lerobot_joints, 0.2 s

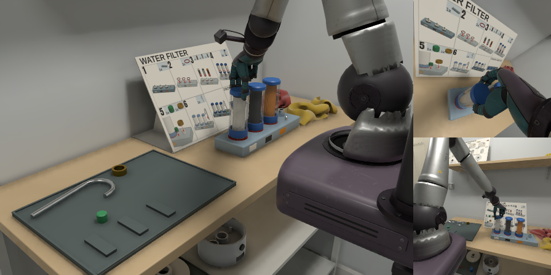R joints -3 23 -34 117 39 9 -25, 483 -211 179, 0 1 -100, 80 -60 0, 48, tips 14 14 124, 25 78 125, 6 77 125, -10 42 56, -22 42 51. Torso joints 753. Base. Camera -124 648 484, 60 -70 -39, -76 -65 0
{"j1.pos": -3.3, "j2.pos": 22.6, "j3.pos": -34.3, "j4.pos": 117.0, "j5.pos": 39.3, "j6.pos": 9.4, "j7.pos": -24.9, "grip.pos": 50, "thumb_x.pos": 14.1, "thumb_y.pos": 14.1, "thumb_z.pos": 124.4, "index_x.pos": 24.6, "index_y.pos": 77.8, "index_z.pos": 125.3, "middle_x.pos": 5.8, "middle_y.pos": 77.3, "middle_z.pos": 125.2, "ring_x.pos": -10.1, "ring_y.pos": 42.2, "ring_z.pos": 56.2, "little_x.pos": -21.9, "little_y.pos": 41.6, "little_z.pos": 51.1, "t1.pos": 753.5, "forward.pos": 0.0, "left.pos": 0.0, "turn_left.pos": 0.0}

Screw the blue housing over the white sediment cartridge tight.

{"j1.pos": -26.7, "j2.pos": 32.9, "j3.pos": -58.3, "j4.pos": 115.3, "j5.pos": 31.4, "j6.pos": 15.3, "j7.pos": 6.0, "grip.pos": 35, "thumb_x.pos": 18.1, "thumb_y.pos": 50.4, "thumb_z.pos": 114.2, "index_x.pos": 22.4, "index_y.pos": 58.9, "index_z.pos": 121.2, "middle_x.pos": 5.2, "middle_y.pos": 59.4, "middle_z.pos": 119.9, "ring_x.pos": -10.5, "ring_y.pos": 41.8, "ring_z.pos": 56.6, "little_x.pos": -21.2, "little_y.pos": 40.8, "little_z.pos": 51.6, "t1.pos": 753.4, "forward.pos": 0.0, "left.pos": 0.0, "turn_left.pos": 0.0}
